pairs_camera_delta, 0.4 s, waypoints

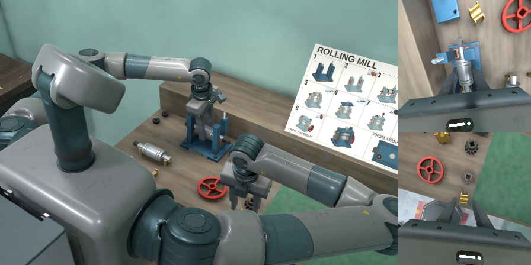R 130 216 1200, 6 66 75, 91 27 -31, 51. L 27 -2 1481, 10 72 68, -55 61 -57, 42. Base. Camera 1008, 1 -77 -64

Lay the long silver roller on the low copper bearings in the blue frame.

R: position x=+0 y=-1 z=+0 rotation rx=+0.1 ry=+0.3 rz=-0.1 | L: position x=+0 y=+0 z=+0 rotation rx=+0.3 ry=-0.2 rz=+0.5 grip=+15 | base forward=+0 left=+0 turn_left=+0.0
